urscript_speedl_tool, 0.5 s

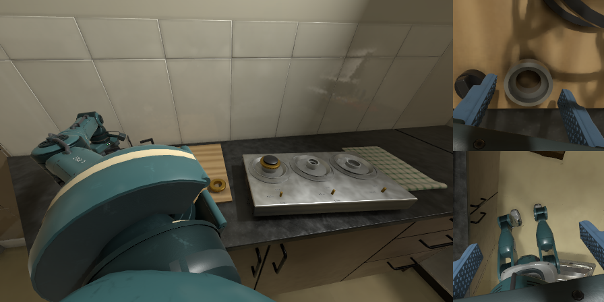R 377 15 4, 0 100 0, 50 0 -87, 110. L -513 435 536, 0 100 0, -9 0 -100, 70. Base. Head 60 34. Camera 494, 0 56 83, 100 0 0

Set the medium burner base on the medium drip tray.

speedl(in_tool([0.000, 0.000, 0.000, 0.00, 0.00, 0.00]), a=5) # right
rq_move(0) # right
speedl(in_tool([0.000, -0.001, 0.025, 0.00, 0.00, 0.00]), a=5) # left
rq_move(93) # left
set_base([0.000, 0.000, 0.000])
set_head([0.00, 0.00])
